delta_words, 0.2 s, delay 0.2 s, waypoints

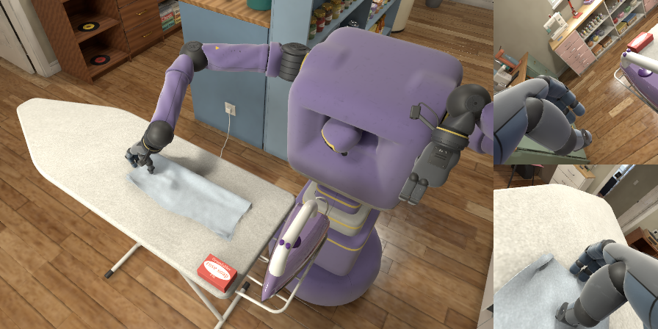R -329 818 738, -1 100 -1, -84 0 54, 46, tips 17 10 106, 26 71 106, 7 71 106. L 348 574 447, 0 100 0, 55 0 83, 21, tips 17 -22 106, 26 -58 106, 7 -58 106. Camera 1713, 0 74 67, 100 0 0

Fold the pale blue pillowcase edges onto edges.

R right 1 down 4 away 2 tipaway 1 ccw 1 close 20t500505500i500495500m500495500 L left 1 close 1t500499499
